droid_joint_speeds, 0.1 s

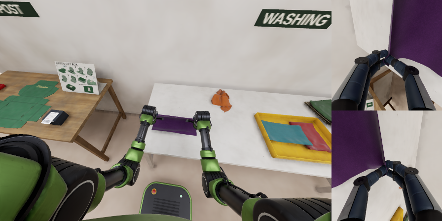R joints -8 11 93 -1 -97 10, 646 -156 88, 73 -2 -68, 68 -2 73, 0, tips 0 -5 146, 12 4 147, -12 2 147. L joints -6 10 94 -1 -98 5, 641 172 89, 73 -1 -68, -68 2 -73, 0, tips 0 5 146, 12 -5 147, -12 -5 148. Torso joints 642. Base. Head 8 52. Camera 108 11 861, 61 9 -79, 14 -99 0

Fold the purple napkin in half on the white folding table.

[0.03, 0.16, -0.33, 0.04, 0.05, -0.02, 1.00, 0.000, 0.000, 0.000, 0.000, 0.000, 0.000, 0.000, 0.000, 0.000, 0.03, 0.15, -0.32, 0.05, 0.05, -0.02, 1.00, 0.000, 0.000, 0.000, 0.000, 0.000, 0.000, 0.000, 0.000, 0.000, 0.000, 0.000, 0.000, 0.00, 0.00, 0.00]
